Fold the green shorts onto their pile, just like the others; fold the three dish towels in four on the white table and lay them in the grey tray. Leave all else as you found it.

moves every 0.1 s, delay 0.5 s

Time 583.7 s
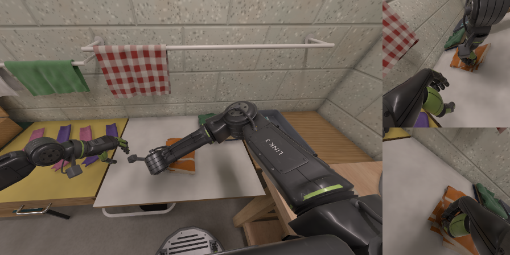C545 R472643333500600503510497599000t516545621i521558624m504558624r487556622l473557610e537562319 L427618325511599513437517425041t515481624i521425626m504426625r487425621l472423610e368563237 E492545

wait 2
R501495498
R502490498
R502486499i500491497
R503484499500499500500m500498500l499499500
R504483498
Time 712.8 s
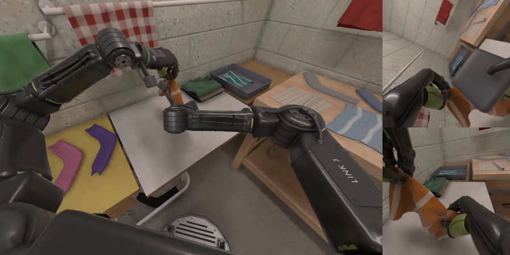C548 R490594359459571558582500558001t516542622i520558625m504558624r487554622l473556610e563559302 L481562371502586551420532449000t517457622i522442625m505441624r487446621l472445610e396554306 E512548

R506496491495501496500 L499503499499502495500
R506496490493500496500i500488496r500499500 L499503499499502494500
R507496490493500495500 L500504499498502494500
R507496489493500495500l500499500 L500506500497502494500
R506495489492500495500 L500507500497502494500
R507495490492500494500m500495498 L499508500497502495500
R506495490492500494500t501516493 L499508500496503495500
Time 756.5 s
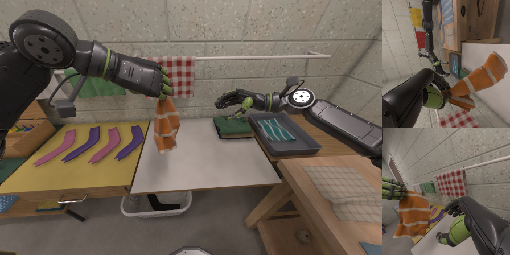C540 R530564349415549481465474590055t515512624i521582625m504582625r487582622l473584609e622562276 L478543338515564576404491526000t517457622i522442626m505441624r487447621l472445610e390549290 E500540

R499514487493514510500 L501490501496488500500
R498513487493513511500 L500489501496488500500
R497514487494513511500e501504495 L500489502495488501500
R497514488495512510500 L501490502495488501500t501484493
R497514489496511510500 L501490502495487500500
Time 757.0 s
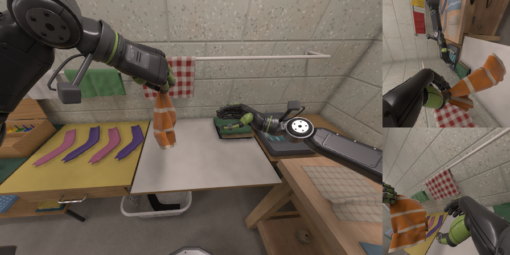C540 R529571345404529498492480598055t515512624i521582625m504582625r487582622l473584609e627565266 L478538340497570571401491506000t517457622i522442626m505441624r487447621l472445610e395540293 E500540

R497514489497510511500 L500491502495488500500
R496513489499508511500 L500490501496488500500
R496512490501507511500 L500491501496488501500l500501500
R496512491502505511500 L500491501496489501500
R495512492503504512500 L501491502496489500500
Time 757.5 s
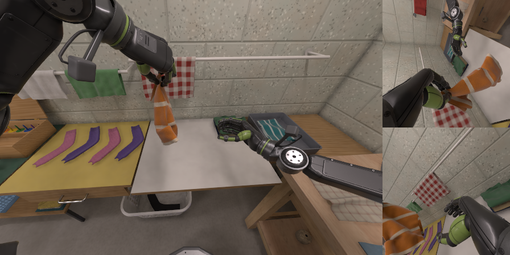C540 R529578340402512517517492598055t515512624i521582625m504582625r487582622l473584609e629565261 L478534341483576563402489487000t517457622i522442626m505441624r487447621l472445610e402532295 E500540

R493512492504504512500i500499500 L501492502497489499500
R492511493505504511500 L501493501497489499500
R490511493505505511500t500501500l500499500 L501492501497489499500
R489511493505505511500 L501492501498490499500
R488511493505505511500t500502500r500499500 L502493501498490498500
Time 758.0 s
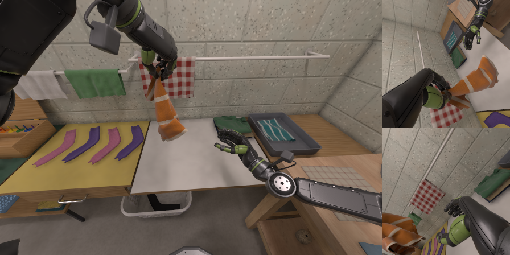C540 R527586335406491533534500594055t515512624i521582625m504582625r487582622l473584609e627575262 L478530342468581549408486464000t517457622i522442626m505441624r487447621l472445610e409525297 E500540

R487510494505505511500t500501500m500499500 L502494501498490498500
R486509494506504511500t500501500i500499500 L502493501498490498500
R486509494506504510500 L501494501498490498500
R486509494505504510500t500501500r500499500l500499500 L502494501499491498500e508492498
R486509495505505510500m500499500 L502494501499491498500
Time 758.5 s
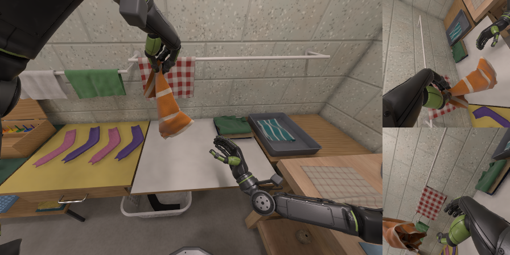C540 R523591332413469539541500591054t515512624i521581625m504582625r487582622l473583609e619590265 L479526343461584537416484447000t517457622i522442626m505441624r487447621l472446610e415519298 E500540

R486508495506504509500t500501500e473521507 L502494500499491498500
R487507496506504509500i500499500 L502495500499492498500
R487506496505504509500t500501500r500499500 L502495501499492498500e506492496
R488506496505503508500 L502496500499493498500e506491496
R490505497504503507500 L501496499499494498500
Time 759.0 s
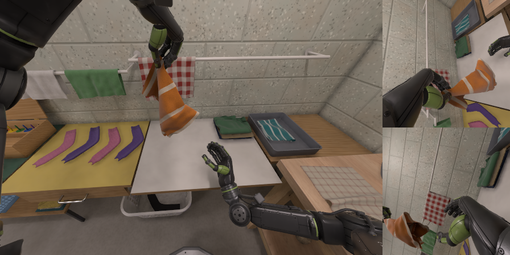C540 R517596329425449542549500587052t515513624i521580625m504581625r487581622l473583609e607605268 L480523344458587526427485433000t516457622i522442626m505441624r487447621l472446610e420515297 E500540

R493503498503502505500 L501497499500496499500
hold
R500499499500500500500 L500499499
hold
hold
